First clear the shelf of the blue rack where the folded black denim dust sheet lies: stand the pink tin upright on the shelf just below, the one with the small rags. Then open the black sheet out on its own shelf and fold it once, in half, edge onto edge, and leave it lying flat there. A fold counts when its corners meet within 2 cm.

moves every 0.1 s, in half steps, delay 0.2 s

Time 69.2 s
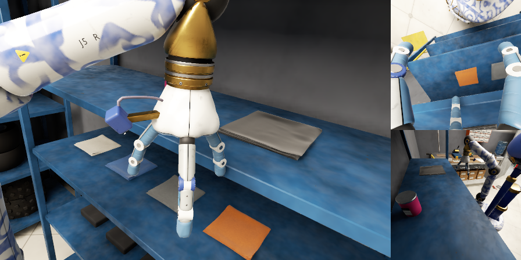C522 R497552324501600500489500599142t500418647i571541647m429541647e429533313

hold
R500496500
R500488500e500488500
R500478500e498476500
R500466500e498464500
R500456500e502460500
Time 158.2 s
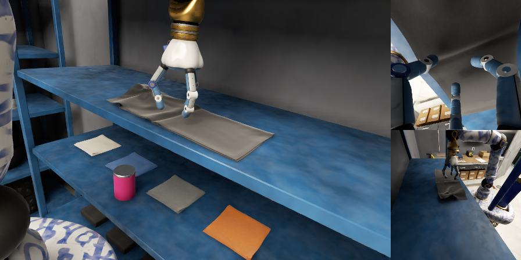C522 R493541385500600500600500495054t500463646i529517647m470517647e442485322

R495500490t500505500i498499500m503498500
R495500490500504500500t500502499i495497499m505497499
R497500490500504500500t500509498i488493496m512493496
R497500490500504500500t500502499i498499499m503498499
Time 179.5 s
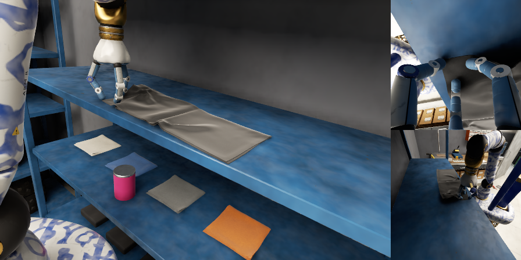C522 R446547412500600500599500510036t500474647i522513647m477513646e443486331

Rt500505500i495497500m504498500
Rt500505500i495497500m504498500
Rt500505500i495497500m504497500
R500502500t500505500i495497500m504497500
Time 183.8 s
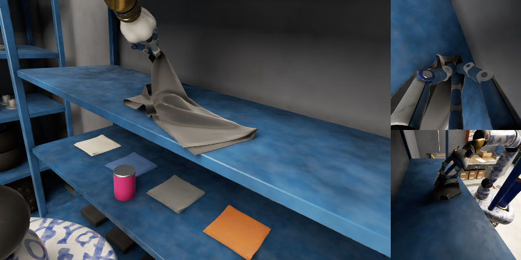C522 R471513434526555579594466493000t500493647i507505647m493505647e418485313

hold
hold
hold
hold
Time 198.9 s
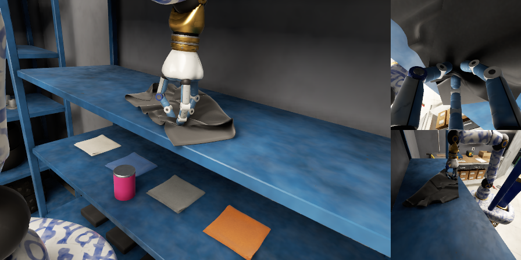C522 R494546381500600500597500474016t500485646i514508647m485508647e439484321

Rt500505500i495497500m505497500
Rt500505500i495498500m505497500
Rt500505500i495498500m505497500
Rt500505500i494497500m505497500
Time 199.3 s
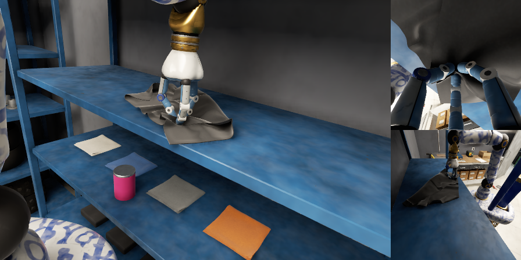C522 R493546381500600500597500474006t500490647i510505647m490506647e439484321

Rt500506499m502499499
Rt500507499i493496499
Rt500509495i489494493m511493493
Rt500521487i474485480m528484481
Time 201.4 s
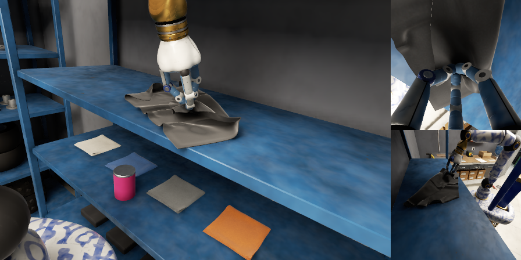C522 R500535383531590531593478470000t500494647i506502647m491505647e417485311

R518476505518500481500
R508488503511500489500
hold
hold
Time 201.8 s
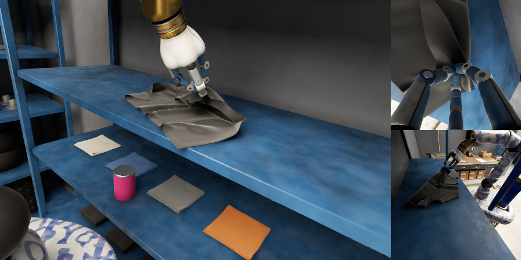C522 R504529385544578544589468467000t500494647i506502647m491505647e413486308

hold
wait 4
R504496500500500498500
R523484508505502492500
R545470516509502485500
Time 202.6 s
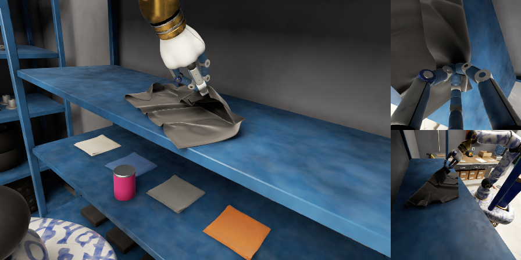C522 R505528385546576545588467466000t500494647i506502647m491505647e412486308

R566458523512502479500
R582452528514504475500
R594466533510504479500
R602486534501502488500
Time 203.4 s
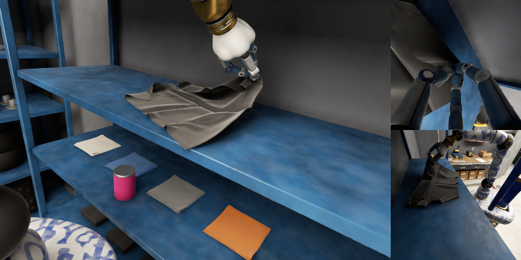C522 R537520396559566547581455462000t500494647i506502647m492505647e432484317

R580556528474502530500
R571556522473502532500
R553550516480500525500
R539544513487500515500
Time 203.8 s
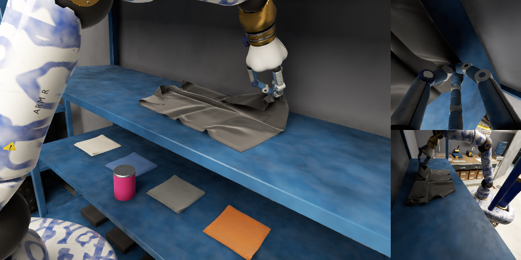C522 R555531402544584532588466468000t500494647i506502647m491505647e461491329

R527536508491500509500
R524534506494500506500
R516520503
R506506500
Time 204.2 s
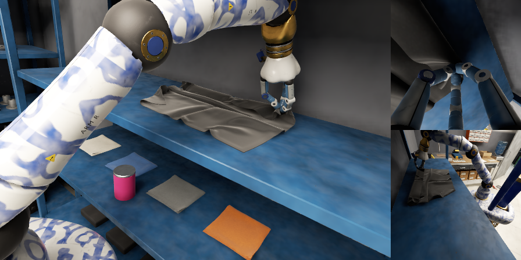C522 R563542404533591523592474471000t500494647i506502647m491505647e480506342

hold
hold
hold
hold
hold
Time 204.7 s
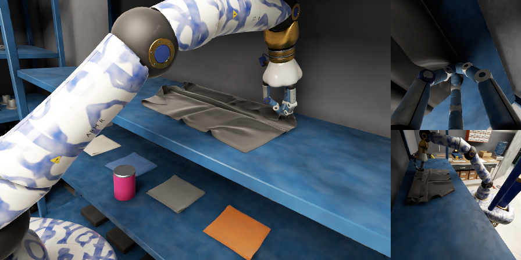C522 R564543404534591523592473471000t500494647i506502647m491505647e481506342

R504488500502500498500
R506476500504500496500
R508472501504500494500
R506476500502500494500
R504486500
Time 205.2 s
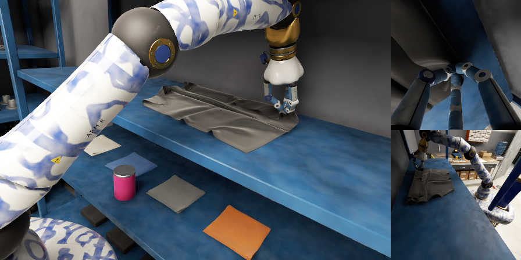C522 R565540405535590525592472471000t500494647i506502647m491505647e481506342

hold
hold
hold
hold
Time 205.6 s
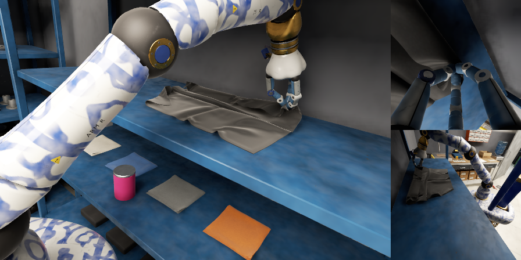C522 R566537405537589525591471471000t500494647i506502647m491505647e481506342

Ri461480460m540477461
Rt500522483i471485474m530482474
Rt500500495i495499492m507496492
Rt500483499i513509499m489506499
Rt500481500i516512500m486509500
Rt500480502i518514502m484510502
Rt500493501i509506501m492505501
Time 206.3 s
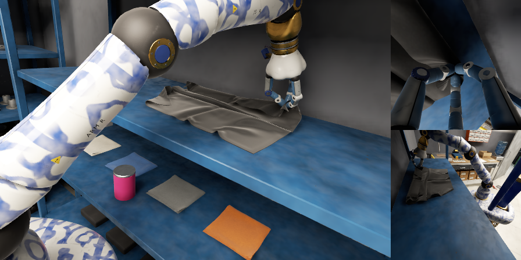C522 R565537405537589525591471471010t500486645i510504644m488506645e481506342

Ri503502500m498501500
Rt500503500i499499501
hold
Rt500501500
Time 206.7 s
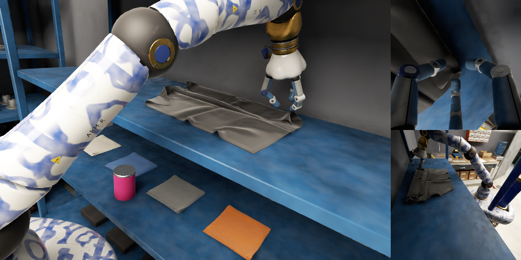C522 R566537405537589525591471471036t500474647i523513646m477513646e481506342

hold
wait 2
R502488494505500492500t500494500i505503500m496503500
R503476490509502485500t500488500i510506500m491505500
R501470484511502483500t500484500i514508500m486508500
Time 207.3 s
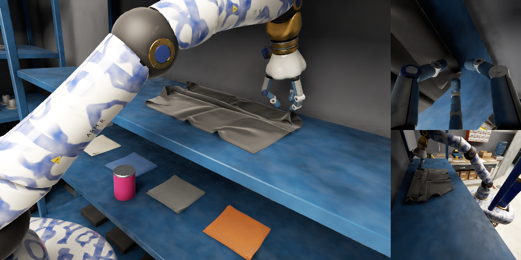C522 R566537405538589526591470470035t500475647i522513647m478513646e480505341

R501470486509500483500t500483500i516509500m484509500
R491474487509498485500t500482500i516509500m483509500
R475478488509498487500t500483500i516509500m484509500
R453488490504498494500
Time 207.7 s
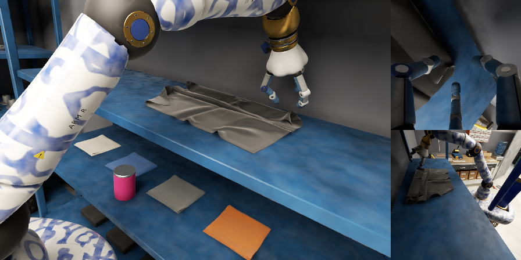C522 R566531402548582532586461468070t500456647i537521647m463521647e472497334

R436500495502498502500
R430508499499496508500
R428508496497496510500
R428508496497496510500
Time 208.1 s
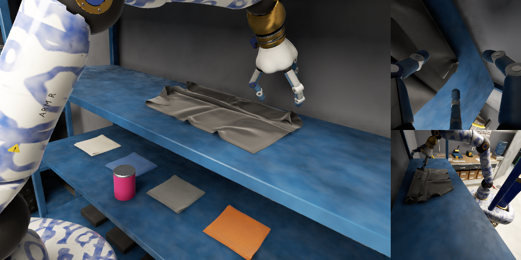C522 R556530401550579535586460467099t500442647i550529647m450529647e460490328

R428508498497496510500
R428508498497494510500
R428508498497494510500
R428508496497496510500
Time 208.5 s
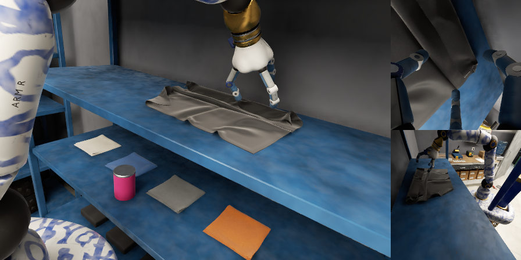C522 R540532400544582535589465471100t500442647i550529647m450529647e450487325

R428508496497496512500
R434508497495496514500
R440512497491496513500
R452514498489496513500
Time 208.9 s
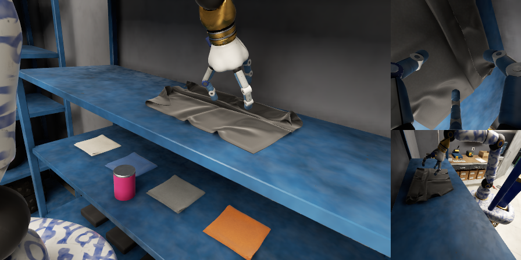C522 R525534399537586535592470474100t500442647i550529647m450529647e442485322

R460516499487496515500
R468518499485496517500
R474518500483498517500
R478514500483498517500
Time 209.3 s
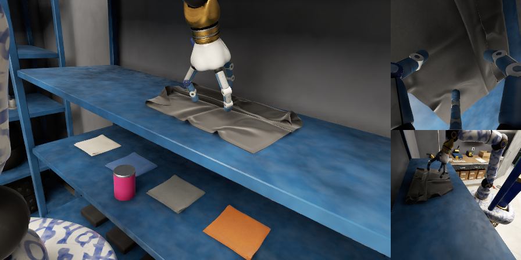C522 R515537398528592529595477479100t500442647i550529647m450529647e442485323

R482512501485498517500
R486510499485498517500
R490510499485498517500
R494510502485500515500
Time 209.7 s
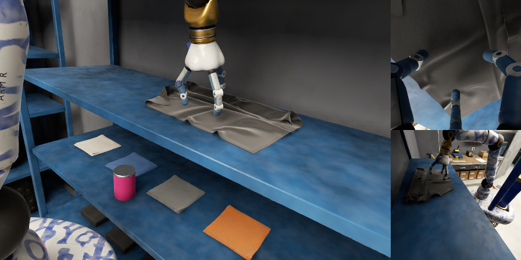C522 R510540398517597518598486483100t500442647i550529647m450529647e448486326

R498508502487500511500
R500506500491500509500
R500504500491500509500
R500506500491500507500
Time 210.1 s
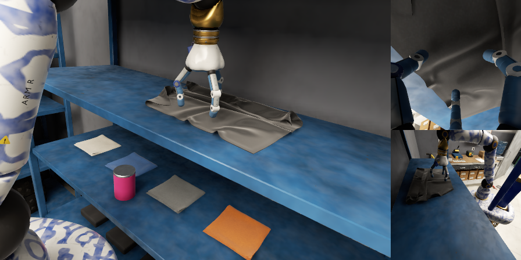C522 R508542398507599508599494484100t500442647i550529647m450529647e454489331

R502506502491500507500
R500508500494500506500
R500512500496500506500
R500516500
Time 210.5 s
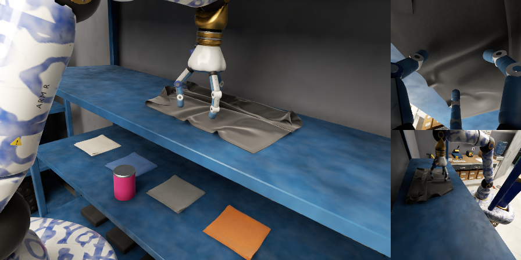C522 R508543398501600502599499484100t500442647i550529647m450529647e458491334

R500518500
R500514498
hold
hold
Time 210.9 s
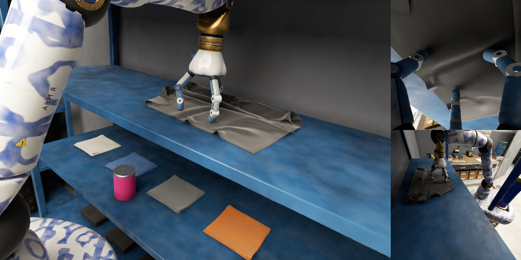C522 R508546398500600501599500484100t500442647i550529647m450529646e459491334

Ri499500500
R498504498
R487504489500498502500
R472504476500496502500
R462502467500494502500i498499500
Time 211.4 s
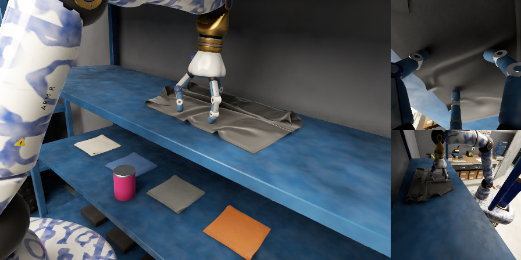C522 R508546398500600500599500485101t500442647i551530647m450529646e458490333

R459502465500494502500
R457502465500494502500i498498500
R457502463500496502500m499499501
R460496467500496502500i499498500
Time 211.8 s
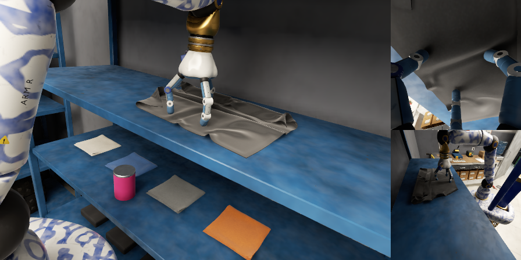C522 R500547391500600500599500489100t500442647i550530647m450530646e448487327

R466490471500496502500
R479476482500496502500
R493464491i500501500m501500500
R500474498i501501500
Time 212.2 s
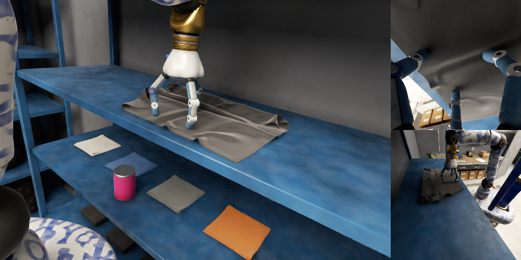C522 R493545384500600500600500492100t500442647i550528646m449529647e440485322

R500490500
hold
R500500500
hold
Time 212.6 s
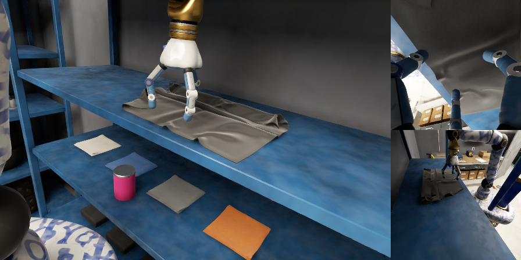C522 R492541384500600500600500492100t500442647i550529647m450529647e440485322

hold
hold
hold
hold
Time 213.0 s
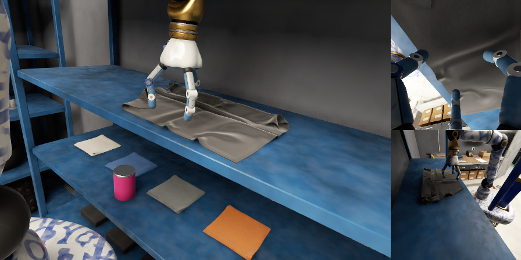C522 R492541384499600500600501492100t500442647i550529647m450529647e441485322

R498494504514504495500t500505500i495497500m504498500
R493490508529508490500t500511500i490494500m509495500
R487484509543510489500t500511500i489494500m509495500
R485480515553514490500t500508500i490494500m510494500
R480472525556520496500t500506500i490494500m510494500
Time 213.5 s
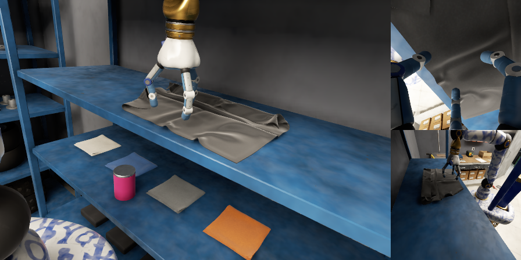C522 R491540385504599514599498489087t500449647i544526647m455526647e435484320

R475464534556526502500t500509500i490494500m511494500
R470456544554532506500t500512500i490494500m511494500
R464448553550536508500t500512500i491495500m510494500
R459444559547540510500t500505500i496498500m505497500
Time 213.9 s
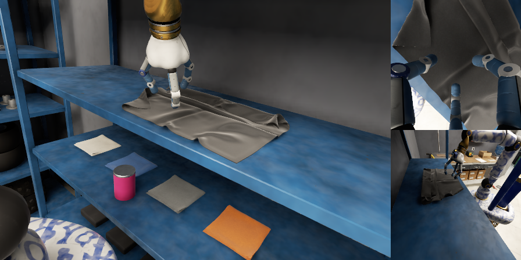C522 R486532394511584553595506470059t500461647i531518647m468518647e416485310

R459444559544540507500t500506500i497498500m504498500
R466454550536534505500t500506498i493496498m508495497
R473468536528524504500t500502500i498499500m502499500
R486482519516512503500t500501500
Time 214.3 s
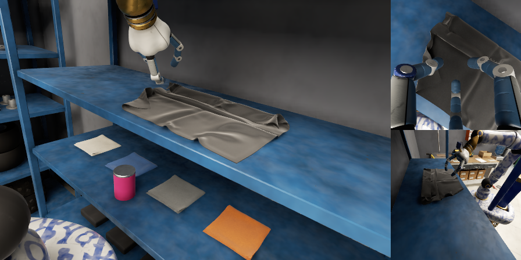C522 R478521406525566571583523450042t500470646i525515646m475514647e405488307

R496494506506504500500m497502501
hold
hold
hold
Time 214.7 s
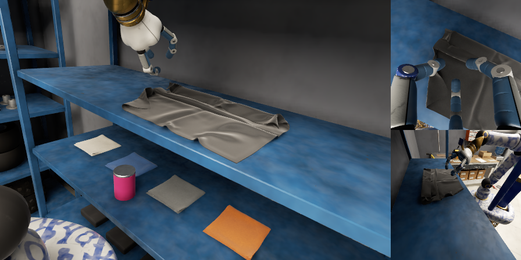C522 R477519408528561574580527447042t500471646i525514646m475515647e402489306

Rt500510502i498500502m502499502
Rt500527501i497501506m502498506
Rt500546493i491498508m508495507
Rt500549484i489497506m510494506
Ri490497503m509495503
hold
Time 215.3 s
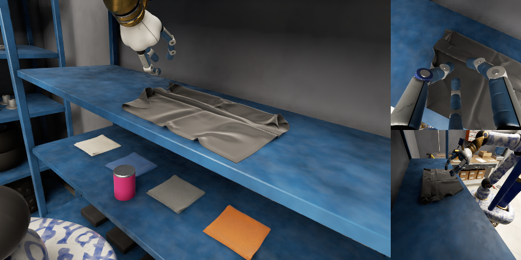C522 R477519408528561574580527447022t500505646i522515654m477513654e402489306

Rt500506496
Rt500499501i496497496m504498496
Rt500492505i494494485m506497485
Rt500481510i497494467m504498467
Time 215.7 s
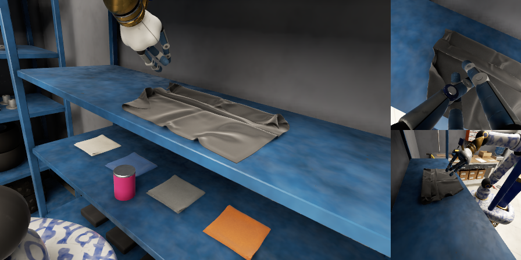C522 R477519408528561574580527447028t500530633i513513656m484509655e402489306

Rt500474512i506500459m496503459
Rt500480509i510504468m492505468
Rt500483510m496505480
Rt500490505i503503495m497503495
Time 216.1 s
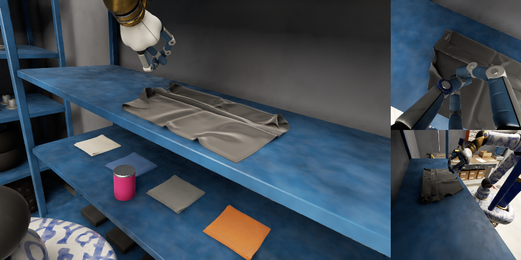C522 R477519408528561574580527447016t500522635i512505630m488504629e402489306

Rt500495502i502501498m498501498
R500500504t500496501
R496506526494496498500
R494514552487490493500i500500499
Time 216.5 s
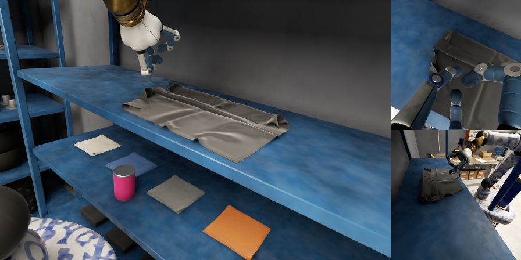C522 R477519408528561574580527447010t500501647i516509610m484509610e402489306

R492522580481486490500
R489526595479482490500
R488528603477480488500
R486530605475478488500
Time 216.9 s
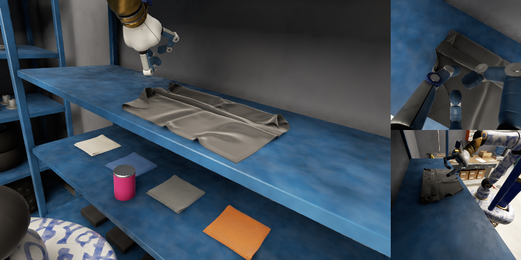C522 R475522421526568569585518451009t500500647i516509608m484509609e413485314

R484528605477478488500
R488524605479480488500
R490528606481482488500
R490538600479484488500
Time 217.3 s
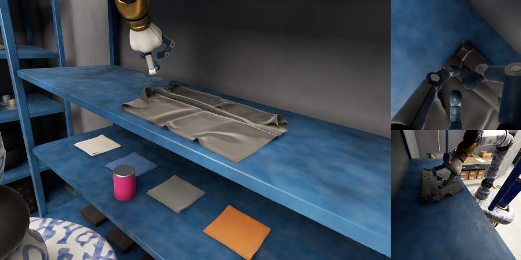C522 R472529442522578559593502463009t500500647i516509608m484509609e448487328

R496546572479488492500
R508552547480494498500
R518552527482498503500
R523550518482500503500
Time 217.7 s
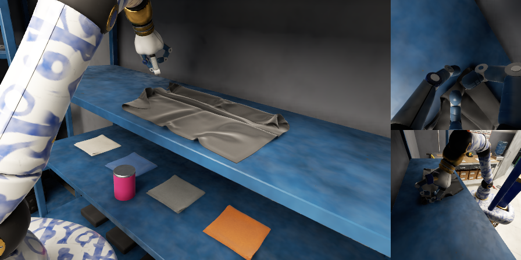C522 R471537459521585548596492473009t500500647i516509608m484509609e460498351

R530534500488500501500
R537516483494500500500
R540502471496500498500
R540498473498500496500
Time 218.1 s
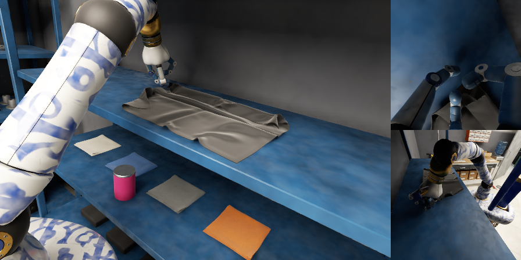C522 R477545462519590538596490474009t500500647i516509608m484509609e463503357

R541496489499492492500
R542494503499484490500
R541492517499478488500
R538492525499476488500
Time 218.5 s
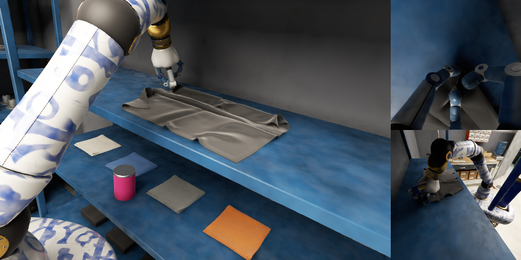C522 R485545458522590538597486478009t500500647i516509608m484509609e466503355

R538494525499478488500
R540498523501482488500
R543500519503488490500
R545504514503494492500
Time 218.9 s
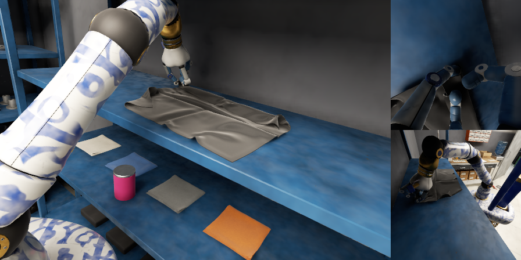C522 R493544462522589540597479492009t500500647i516509608m484509609e468507359

R548506504501498492500
R551506492
R550504478498504496500
R549504468498506498500
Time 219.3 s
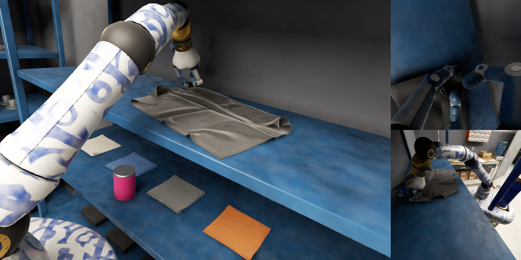C522 R503545465526587542596472498009t500500647i516509608m484509609e471512362

R545502465496506500500
R543502463496506500500e521502482
R541502467496506500500e521502482
R538502471498506500500e515500485
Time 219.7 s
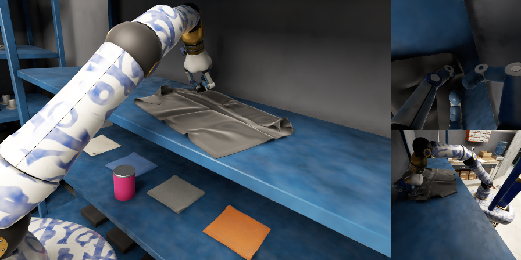C522 R514545459528588539596471495009t500500647i516509608m484509609e474511358

R523502482
hold
hold
hold
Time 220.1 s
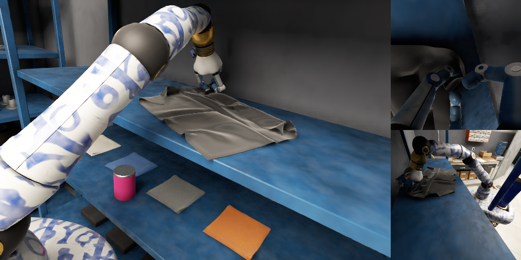C522 R520546454529588537596471493009t500500647i516509608m484509609e477511356

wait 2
R492504499
R484508499
R478508496500498502500
R472508496498494502500t500497501
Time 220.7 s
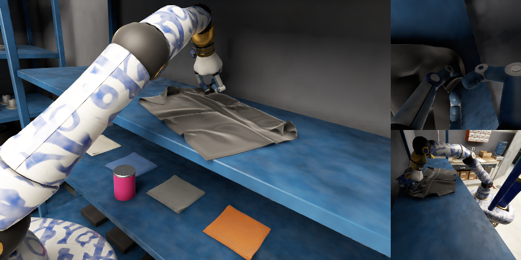C522 R519546454530588537595471493011t500502646i516509608m484509609e476510355

R462506495496492500500
R452504494496490498500t500493503
R446504494496488498500t500492504
R446502494496488500500t500491505
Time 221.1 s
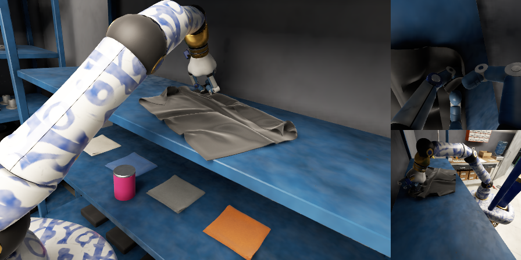C522 R512547453528588537596471497012t500505644i516509608m484509609e474506352

R444502496496488500500
R444504496496488500500t500491506
R444504494496486500500
R446504494496486500500t500490506
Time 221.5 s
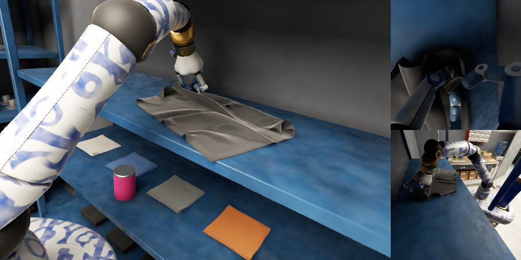C522 R501547451527589538595469505011t500503644i516509608m484509609e470502348

R450504496494488500500t500489506
R456504497494492502500t500488506e494494496
R472506498498494502500e500498496
Rt500488506
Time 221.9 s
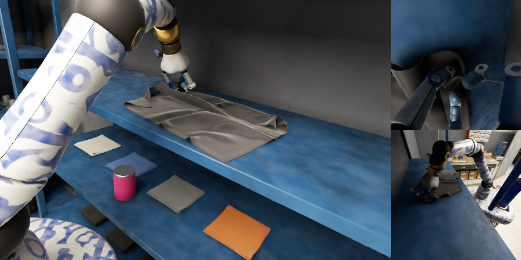C522 R490547450525589537594468514011t500503646i516509608m484509609e467499346

hold
R500506502498500502500t500487506
hold
Rt500487506
